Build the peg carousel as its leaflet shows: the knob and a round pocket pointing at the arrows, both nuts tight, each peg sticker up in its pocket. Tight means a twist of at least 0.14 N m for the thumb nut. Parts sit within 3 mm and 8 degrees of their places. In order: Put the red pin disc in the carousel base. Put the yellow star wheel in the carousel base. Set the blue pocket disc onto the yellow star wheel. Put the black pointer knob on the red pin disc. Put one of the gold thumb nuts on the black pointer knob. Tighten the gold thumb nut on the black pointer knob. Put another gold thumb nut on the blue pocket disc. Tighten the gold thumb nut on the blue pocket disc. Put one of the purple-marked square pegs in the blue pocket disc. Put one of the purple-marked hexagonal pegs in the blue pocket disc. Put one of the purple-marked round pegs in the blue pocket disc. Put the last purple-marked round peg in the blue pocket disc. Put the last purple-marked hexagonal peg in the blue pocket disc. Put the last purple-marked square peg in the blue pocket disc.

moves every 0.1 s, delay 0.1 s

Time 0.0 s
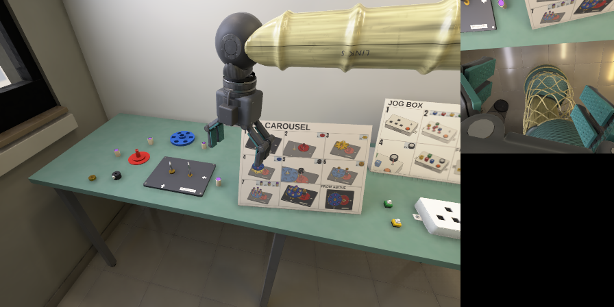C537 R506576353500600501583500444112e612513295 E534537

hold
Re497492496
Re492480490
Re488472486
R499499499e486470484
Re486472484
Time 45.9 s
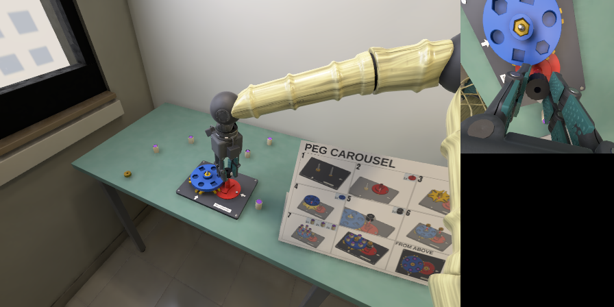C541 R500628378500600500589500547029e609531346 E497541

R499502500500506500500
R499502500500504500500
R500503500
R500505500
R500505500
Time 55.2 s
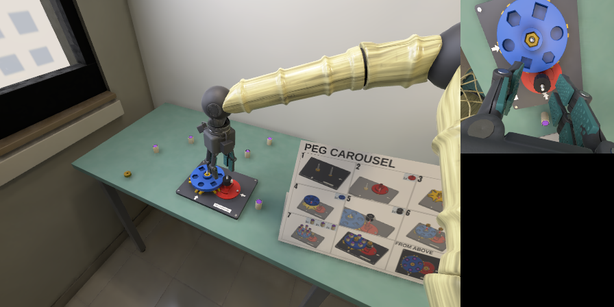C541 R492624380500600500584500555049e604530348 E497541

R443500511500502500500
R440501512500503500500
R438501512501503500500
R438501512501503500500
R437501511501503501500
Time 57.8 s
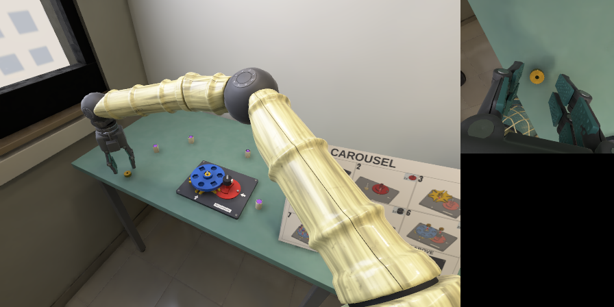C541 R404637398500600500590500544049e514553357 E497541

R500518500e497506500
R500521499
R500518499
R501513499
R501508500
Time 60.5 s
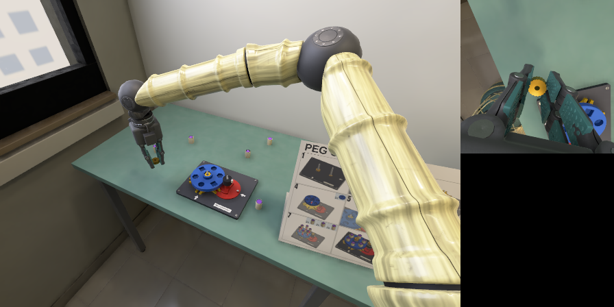C541 R441625390500600501585500552022e553535360 E497541

R559499488499494499500
R559500488499495499500
R560499489499495499500
R559499489499495499500
R557499489499496500500
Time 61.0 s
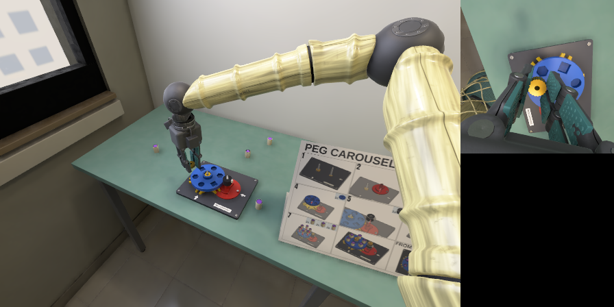C541 R472624384500600501580500560022e585531355 E497541

R551499490499497500500
R544499491499497499500e539498484
R531503493e525497488
R519506496e516501493
R509505499
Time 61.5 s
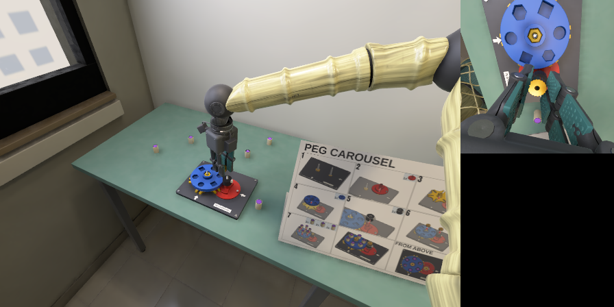C541 R497624379499600500576500565022e608531347 E497541

hold
hold
hold
hold
hold
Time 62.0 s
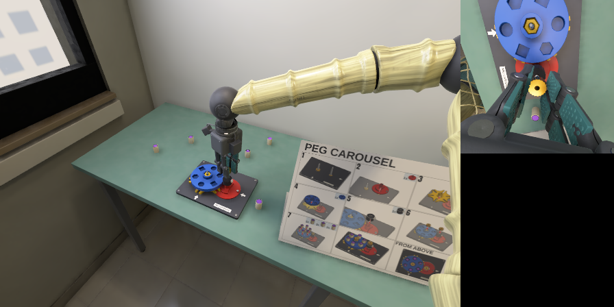C541 R500625378500600500576500565022e610531346 E497541

R499500499
hold
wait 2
R500500500
R500501500
R500502500
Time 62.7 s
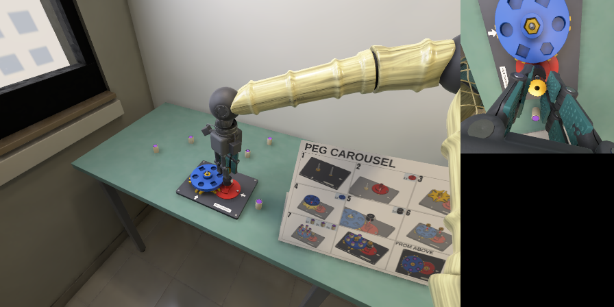C541 R500625378500600500576500565022e610531346 E497541

R500503500
R499504500
R499504500
R500505500
R500505500
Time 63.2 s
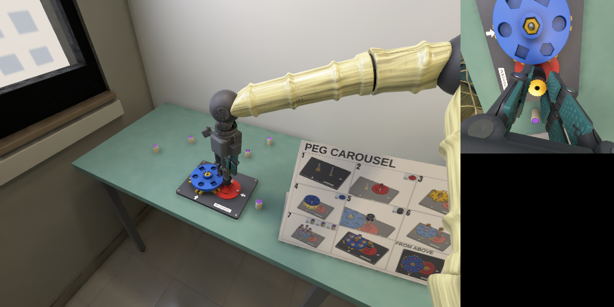C541 R500627378500600500576500565022e609532347 E497541

R500505500
R499505500
R499499500
hold
hold
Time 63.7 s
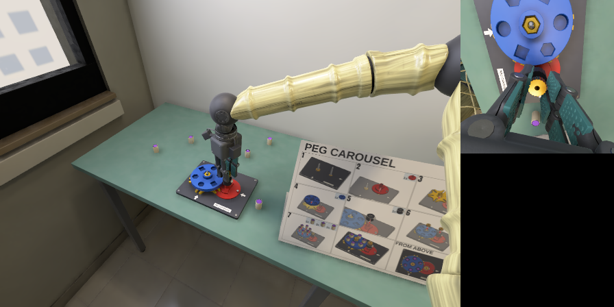C541 R500628378500600499576500565022e609533347 E497541

hold
R500500500
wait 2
R500499500
R500498500
hold
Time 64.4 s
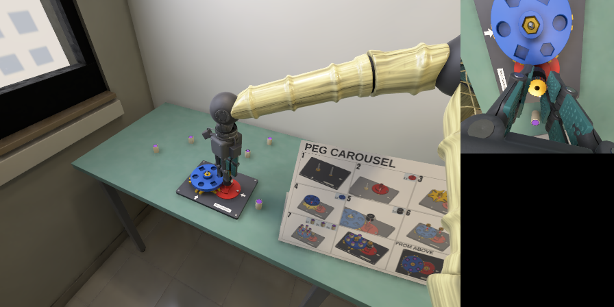C541 R500628378500600500576500565022e609533347 E497541

R500499499
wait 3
R499501500
R499503500
R500505499
R500505500
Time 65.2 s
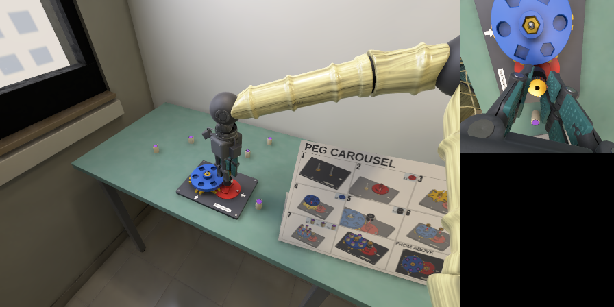C541 R500628378500600500576500565022e609533347 E497541

R500505500
R500504500
hold
hold
R500502500500521500500
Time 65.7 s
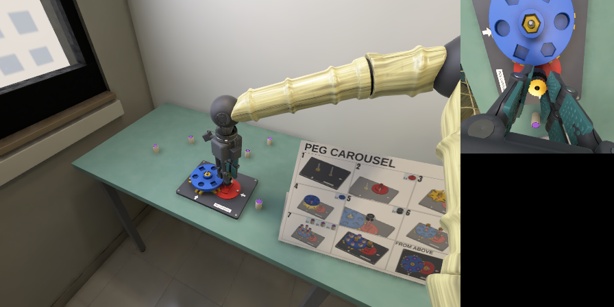C541 R500630378500600500576500565022e609534348 E497541

R500502500501544500500
R500502500501552499500
R500502500500553499500
R500502500500554499500
R500502500500554499500
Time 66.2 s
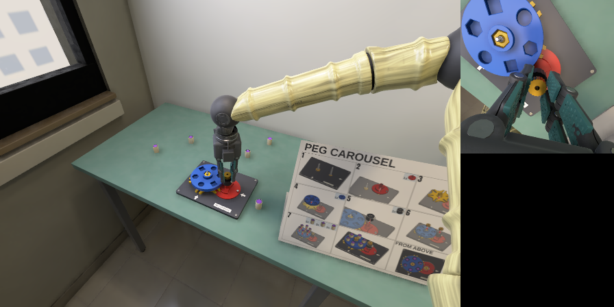C541 R500630378500600500600500500022e607528346 E497541

R500502500500554499500
R499502500500553499500
R499502500500553499500
R499502500500553499500
R499502500500554499500
